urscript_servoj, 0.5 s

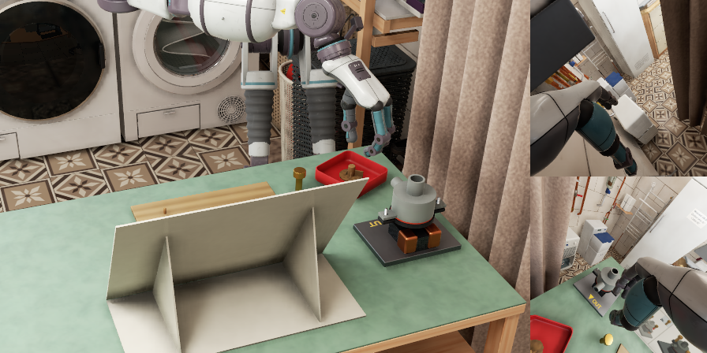R joints 98 33 -84 96 61 -59 35, 784 12 188, 1 0 -100, 84 54 1, 36, tips 21 30 153, 34 86 154, 9 87 154. L joints 34 46 37 87 49 -95 -27, 572 775 199, 0 0 -100, -100 0 0, 119, tips 21 13 152, 30 -130 154, 6 -130 154. Torso joints 515. Camera 2231 -367 1035, -84 11 -53, 12 99 2
servoj([1.7080, 0.5765, -1.4672, 1.6729, 1.0615, -1.0335, 0.6091]) # right
rq_move(178) # right
set_thumb([0.021, 0.030, 0.153]) # right
set_index([0.034, 0.086, 0.154]) # right
set_middle([0.009, 0.087, 0.154]) # right
servoj([0.6003, 0.8034, 0.6441, 1.5159, 0.8540, -1.6582, -0.4743]) # left
rq_move(0) # left
set_thumb([0.021, 0.013, 0.152]) # left
set_index([0.030, -0.130, 0.154]) # left
set_middle([0.006, -0.130, 0.154]) # left
set_torso([0.515])

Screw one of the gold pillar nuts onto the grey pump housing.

servoj([1.6273, 0.7940, -1.4932, 1.9112, 0.9944, -0.9839, 0.6460]) # right
rq_move(179) # right
servoj([0.6007, 0.8041, 0.6431, 1.5150, 0.8533, -1.6578, -0.4745]) # left
